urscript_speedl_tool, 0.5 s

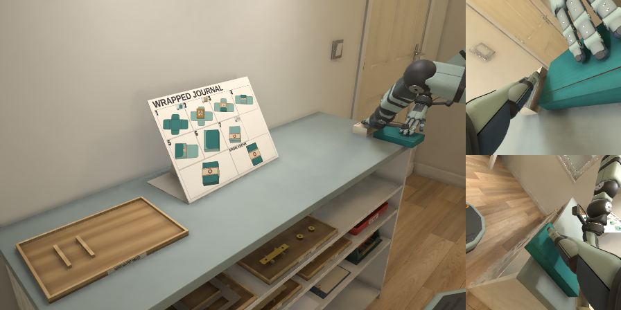R 730 522 1397, 0 100 0, -72 0 -70, 25, tips 47 87 63, 23 121 81, 4 129 86, -15 122 81. L 560 538 1393, 2 96 27, -9 27 -96, 25, tips 47 -87 62, 23 -120 81, 4 -128 86, -15 -122 82. Base. Camera 1397, 0 40 91, 100 0 0

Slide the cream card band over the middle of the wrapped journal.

speedl(in_tool([0.000, 0.000, 0.000, 0.00, 0.00, 0.00]), a=5) # right
rq_move(178) # right
set_thumb([0.000, 0.000, 0.000]) # right
set_index([0.000, 0.000, 0.000]) # right
set_middle([0.000, 0.000, 0.000]) # right
set_ring([0.000, 0.000, 0.000]) # right
speedl(in_tool([0.017, 0.015, -0.004, 0.00, 0.00, 0.00]), a=5) # left
rq_move(183) # left
set_thumb([0.000, 0.000, 0.000]) # left
set_index([0.000, 0.000, 0.000]) # left
set_middle([-0.002, 0.001, 0.001]) # left
set_ring([0.000, 0.000, 0.000]) # left
set_base([0.000, 0.000, 0.000])
